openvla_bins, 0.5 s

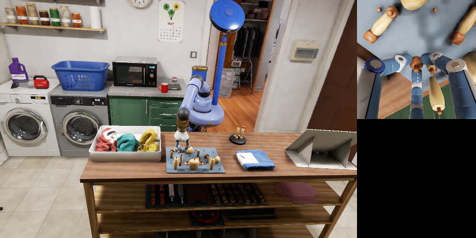R 11 201 1374, -7 90 44, 37 43 -82, 17, tips 0 -17 146, 14 8 146, -15 9 146. Base. Camera 860, 7 -90 -44

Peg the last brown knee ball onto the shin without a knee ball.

160 100 138 127 139 134 5 128 128 128 128 128 128 128 127 128 128 128 128
